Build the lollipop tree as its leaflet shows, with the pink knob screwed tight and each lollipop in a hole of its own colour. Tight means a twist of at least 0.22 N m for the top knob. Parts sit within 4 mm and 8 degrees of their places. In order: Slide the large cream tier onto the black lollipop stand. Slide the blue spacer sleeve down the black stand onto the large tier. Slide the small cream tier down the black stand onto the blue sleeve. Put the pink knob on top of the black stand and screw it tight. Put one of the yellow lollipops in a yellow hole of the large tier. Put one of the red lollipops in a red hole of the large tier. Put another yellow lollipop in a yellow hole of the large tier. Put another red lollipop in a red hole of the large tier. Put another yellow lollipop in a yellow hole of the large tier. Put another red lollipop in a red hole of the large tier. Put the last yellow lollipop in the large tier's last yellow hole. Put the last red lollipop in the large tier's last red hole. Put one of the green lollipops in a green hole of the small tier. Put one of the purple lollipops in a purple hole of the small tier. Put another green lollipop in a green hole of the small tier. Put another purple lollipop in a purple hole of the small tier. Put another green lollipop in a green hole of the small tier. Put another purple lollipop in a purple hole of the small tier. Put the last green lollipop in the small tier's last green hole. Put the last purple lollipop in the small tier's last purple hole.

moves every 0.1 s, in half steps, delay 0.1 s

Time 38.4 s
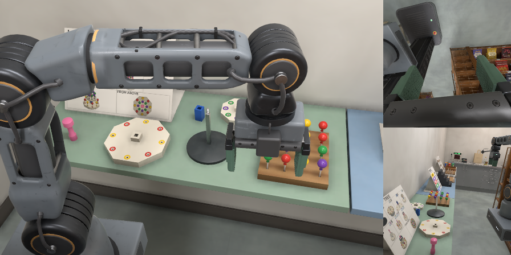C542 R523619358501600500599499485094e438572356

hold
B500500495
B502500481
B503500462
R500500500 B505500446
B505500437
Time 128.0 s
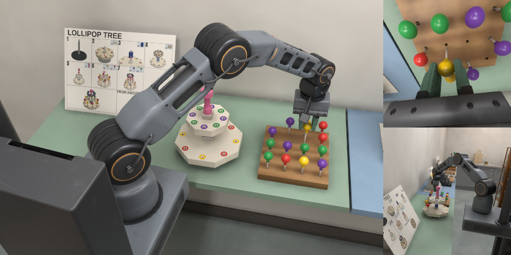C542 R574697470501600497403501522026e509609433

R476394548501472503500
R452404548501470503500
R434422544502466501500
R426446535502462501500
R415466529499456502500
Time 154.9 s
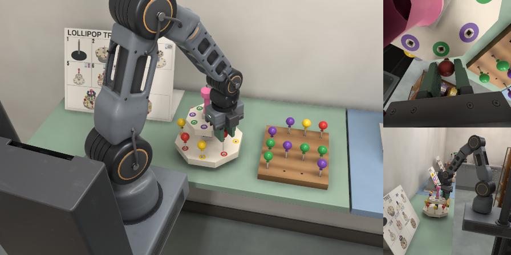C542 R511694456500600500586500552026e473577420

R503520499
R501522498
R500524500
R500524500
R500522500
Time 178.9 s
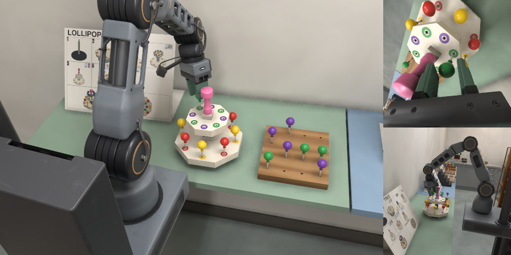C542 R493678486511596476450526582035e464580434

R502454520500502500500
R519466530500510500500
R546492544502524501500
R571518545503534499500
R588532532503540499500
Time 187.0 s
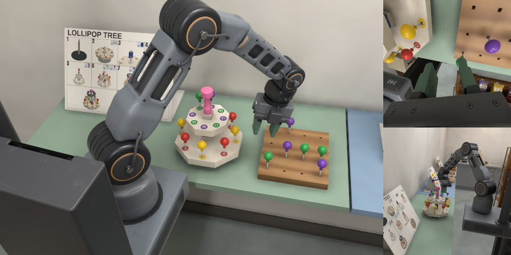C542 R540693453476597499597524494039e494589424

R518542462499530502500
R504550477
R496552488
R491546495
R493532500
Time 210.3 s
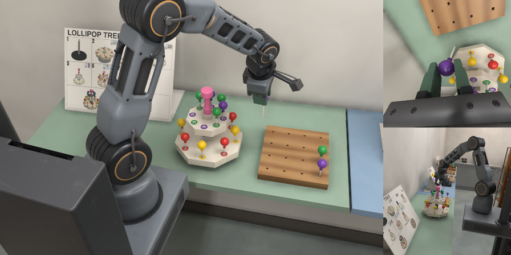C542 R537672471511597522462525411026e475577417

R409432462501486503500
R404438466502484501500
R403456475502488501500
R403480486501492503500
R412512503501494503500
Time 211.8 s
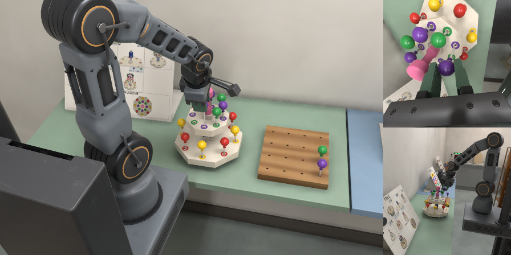C542 R496671464506597525477526406026e450571399

R496508502501500503500
R496512502
R499516502
R500520500
R500524500
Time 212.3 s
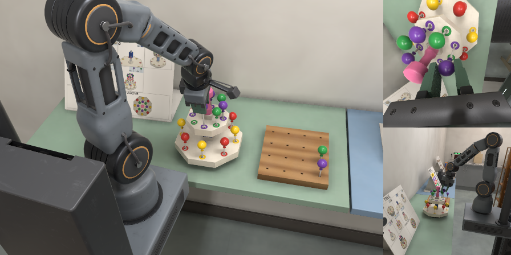C542 R495673464505597525476526406026e451571401

R500524500
R500522500
R500512500
hold
hold
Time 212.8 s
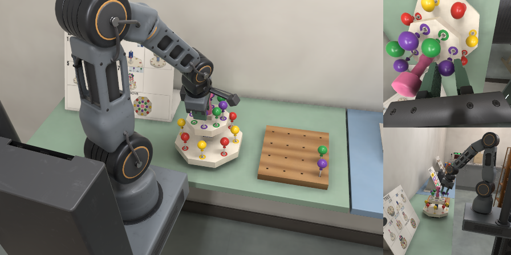C542 R495679464505597525476526406026e454571404

R500500500500500500514
R500500500500500500509
hold
hold
R500498500
R500484496
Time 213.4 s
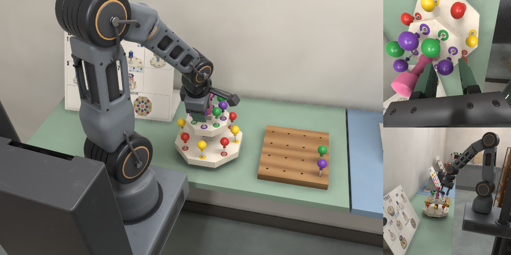C542 R495679464505597525476526406035e454571404

R502468489500498500504
R518464478498496499500
R543472467494496499500
R576486462489492498500
R602500461486488496500
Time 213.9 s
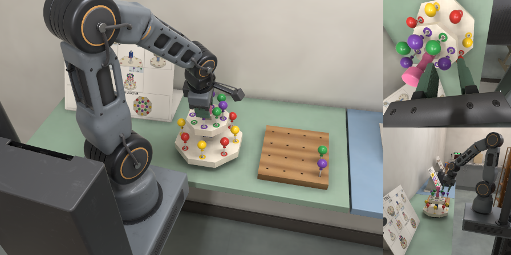C542 R500672460505597524478525406035e451571400

R616514469481486496500
R618526477477482496500
R619534485472476497500
R620538490468472495500
R620542497468472495500
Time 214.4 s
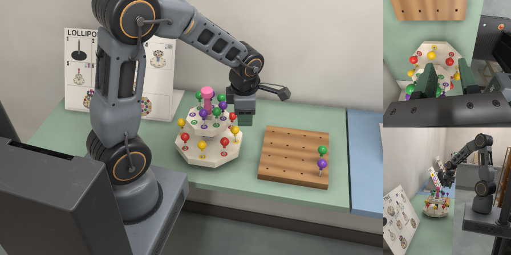C542 R528676452505600507494508400039e470575412

R618546501470474499500
R619548504472478500500
R618548505475480499500
R615546506477480500500
R611546506480482502500
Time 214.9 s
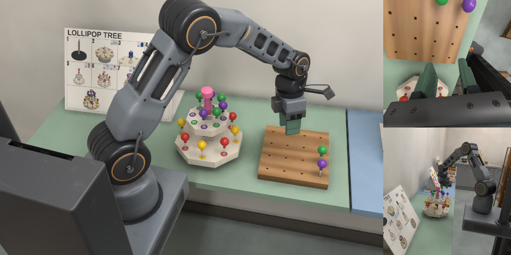C542 R560688452507598483516482403039e496591426

R594544503486486501500
R570544500488490500500
R544546493
R525552489
R514550488
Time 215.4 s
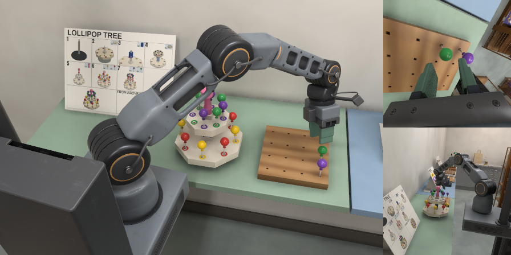C542 R581699452508595471527470408039e511611432

R506540490
R500522496
R498508499
hold
R500500500
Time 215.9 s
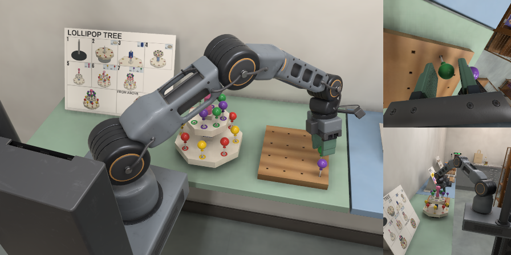C542 R583707450508595471527470408039e514616431

R502500501500500500495
R501500503
R498502503500500500482
hold
R500500500
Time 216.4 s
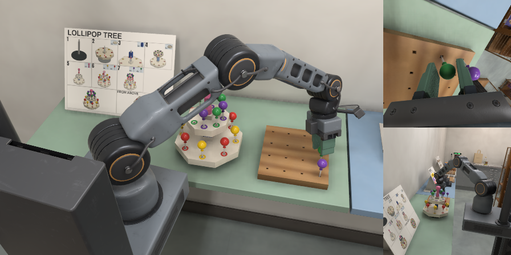C542 R583708451508595471527470408028e514616432

hold
R500496500
R499482502500500500494
R499464502
R491444504500498500500
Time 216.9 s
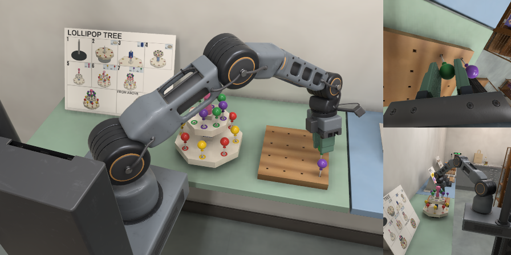C542 R583705451508595471527470408026e514616432

R478434506500494500500
R453432512502482504500
R429436514505470508500
R411434517507460509500
R403430519507452509500
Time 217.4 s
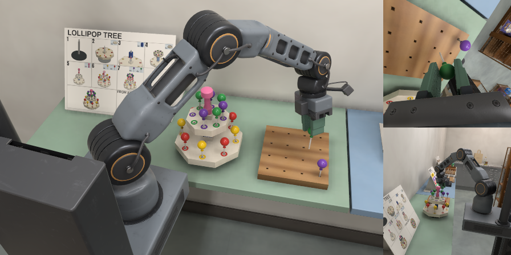C542 R571688453510596475542473413026e504601429

R399428521507446509500
R399428521507442509500
R399428521505438508500
R400428519506436506500
R399428521506434506500
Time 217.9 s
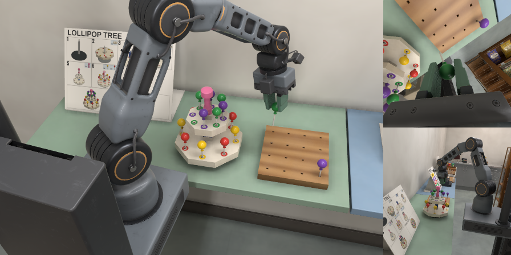C542 R545669459515598487581480445026e481581422

R399430521505432503500
R402436520504428500500
R406444521504426498500
R414456519504432498500
R421468518502442497500
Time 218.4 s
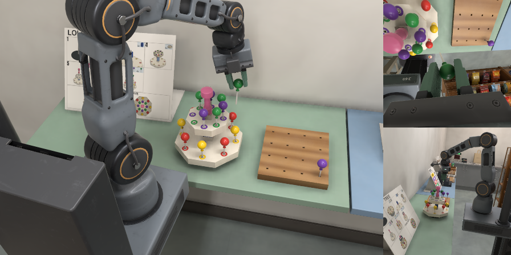C542 R519653464519598502598481504026e458572407

R414486519502452497500
R403504521501458494500
R404534520501462494500
R417560518500464496500
R443574513501474498500
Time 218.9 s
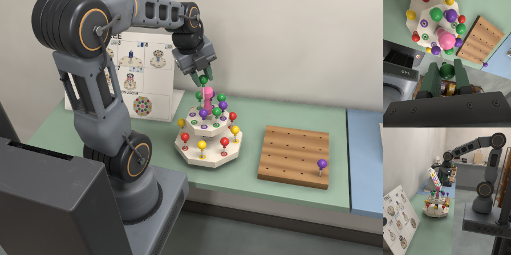C542 R495654469522597511587475542026e448571395

R465574507501486498500
R485564502
R497548501500498500500
R500526500
hold
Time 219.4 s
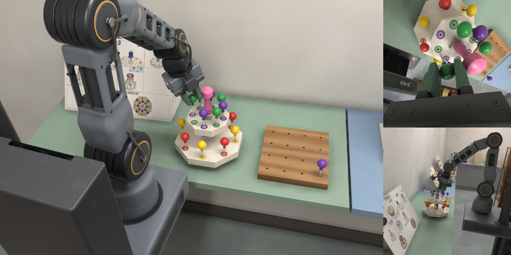C542 R489670470522597513583474550026e451571400

hold
hold
R500508500
R501518498
R501526498
R500528500
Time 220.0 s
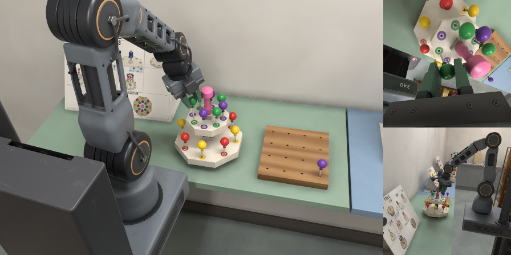C542 R489672470522597513583474550026e452571402

R500528500
R500526500
R500516500
hold
R500500500
